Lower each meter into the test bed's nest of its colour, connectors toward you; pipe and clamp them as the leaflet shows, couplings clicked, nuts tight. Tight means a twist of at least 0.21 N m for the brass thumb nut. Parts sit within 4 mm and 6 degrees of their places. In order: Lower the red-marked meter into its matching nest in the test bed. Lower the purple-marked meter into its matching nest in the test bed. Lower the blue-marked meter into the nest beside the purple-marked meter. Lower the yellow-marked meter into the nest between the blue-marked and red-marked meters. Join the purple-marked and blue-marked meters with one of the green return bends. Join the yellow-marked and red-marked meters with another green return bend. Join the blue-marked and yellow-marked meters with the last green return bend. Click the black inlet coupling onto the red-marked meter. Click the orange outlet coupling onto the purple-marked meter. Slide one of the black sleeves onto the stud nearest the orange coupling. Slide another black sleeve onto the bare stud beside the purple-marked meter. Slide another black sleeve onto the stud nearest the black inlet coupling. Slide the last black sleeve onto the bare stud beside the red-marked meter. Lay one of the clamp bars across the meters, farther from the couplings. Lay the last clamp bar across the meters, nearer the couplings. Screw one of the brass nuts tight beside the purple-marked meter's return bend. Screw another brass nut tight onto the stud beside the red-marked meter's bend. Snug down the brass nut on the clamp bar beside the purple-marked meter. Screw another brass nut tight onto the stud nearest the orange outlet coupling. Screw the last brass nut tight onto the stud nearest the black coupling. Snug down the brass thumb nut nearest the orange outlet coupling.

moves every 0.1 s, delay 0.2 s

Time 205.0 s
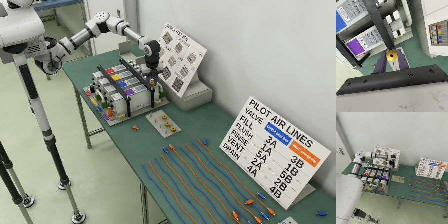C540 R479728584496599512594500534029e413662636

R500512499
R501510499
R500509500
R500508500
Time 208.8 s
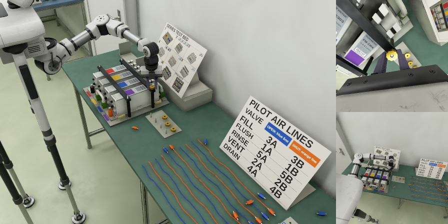C540 R479734583500600500600500497029e411669643

R500503500500561500500
R500503499500562500500
R500502499500562500500
R501502499500562500500
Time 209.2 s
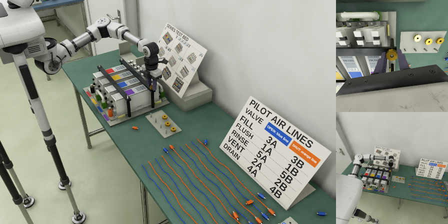C540 R479734583500600500563500422029e412674644

R501502499500561501500e503515501
R501502499500561501500
R501502499500562500500
R501502498499562500500
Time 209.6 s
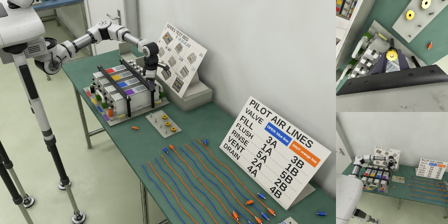C540 R479734583500600500481500402029e412678644

R500502498499562500500
R500502498499562500500
R500502498499562501500
R500502498499561501500
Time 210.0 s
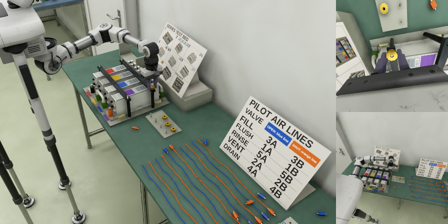C540 R479734583500600500413500451029e413681645

R500502498499561501500
R500502498500562501500
R500502498500562501500
R500502498500562501500
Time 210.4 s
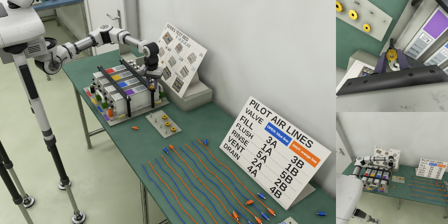C540 R479734583500600500406500534029e413683645

R499502498499562501500
R499502498499562501500
R499502498500561501500
R499502498500561500500e502509499
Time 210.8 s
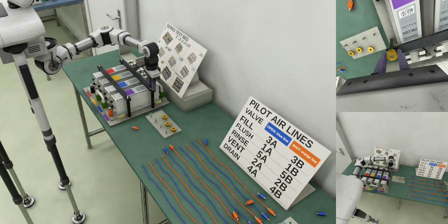C540 R479734583500600500465500594029e413685645

R499502498500553500500
R499502499500531501500
hold
R499501499500502500500
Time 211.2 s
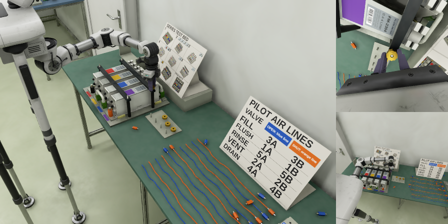C540 R479734583500600500545500589029e414688645

hold
hold
R500500500
hold
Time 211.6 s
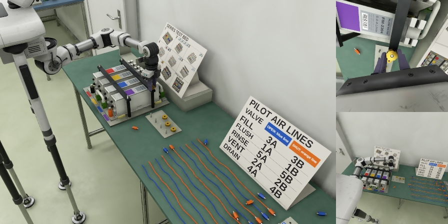C540 R479734583500600500554500584029e414688645

hold
hold
R500500500500500500510
R500500500500500500508
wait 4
R500500500500494500500
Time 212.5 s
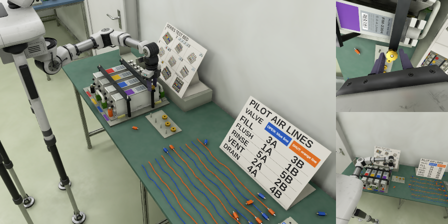C540 R479734583500600500554500584037e414688645

R500501499500474500500
R499501499500452500500
R499501499500441500500
R500500500500439500500
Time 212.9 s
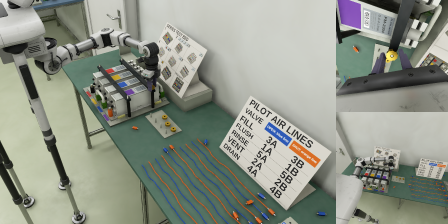C540 R479734583500600500541500591037e414688645

R500500500500439500500
R500500500500439500500
R500500500500439500500
R500500500500439500500e500499500
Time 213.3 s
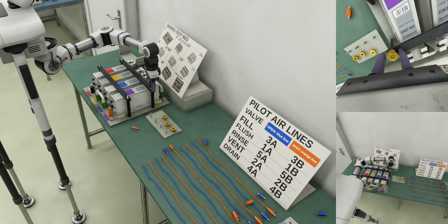C540 R479734583500600500458500591037e413686645

R500500500500439500500
R500500500500439500500
R500500501500438500500
R500500501500438500500
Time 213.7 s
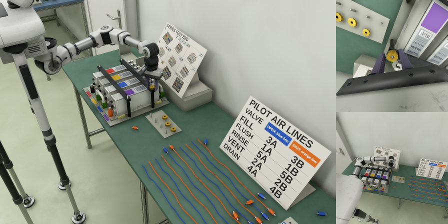C540 R479734583500600500401500516037e413684645

R500500500500439500500
R500500500500439500500
R500500500501439500500
R500500500501439500500
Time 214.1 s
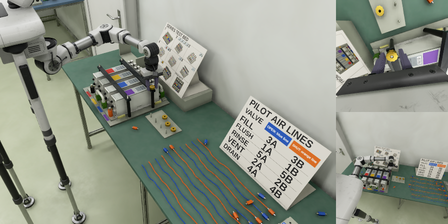C540 R479734583499600500417499444037e413682645

R500500500500439499500
R500500500500439499500
R500500500500439500500
R500500500500439500500e500494498
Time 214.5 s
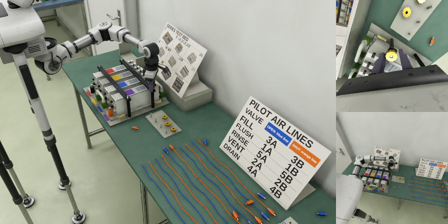C540 R479734583500600500501500400037e412677644

R500500500500438500500
R500500500500438500500
R500500500500439500500
R500499500500439500500
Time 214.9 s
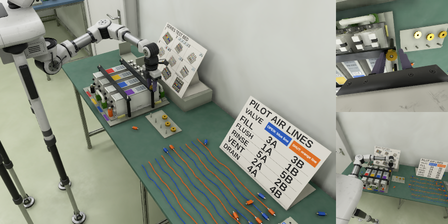C540 R479734583500600500577500436037e412674644

R500500500501439500500
R500500500500444500500
R500500500500466500500
R500500500500487500500
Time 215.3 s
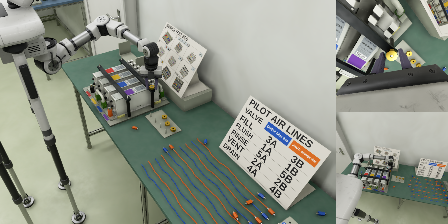C540 R479734583500600500600500507037e411670643

R500500500
hold
R500500500500500500463
hold
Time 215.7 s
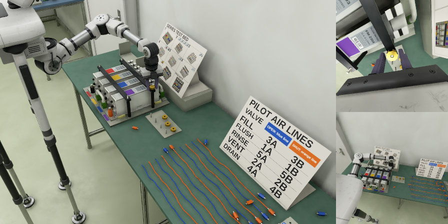C540 R479734583500600500593500537037e411668642

hold
hold
hold
hold
R500500500500506500500
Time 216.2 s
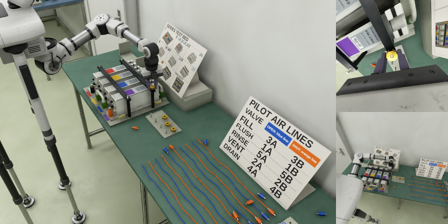C540 R479734583500600500593500537029e411668642

R500500500500527500500
R500500500500548500500e502513504
R500500500500559500500
R500500500500561500500
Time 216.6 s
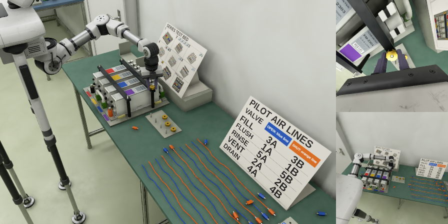C540 R479734583500600500599500514029e411668642

R500500500500561500500
R500500500500561501500
R500500500500561501500
R500500500500561500500
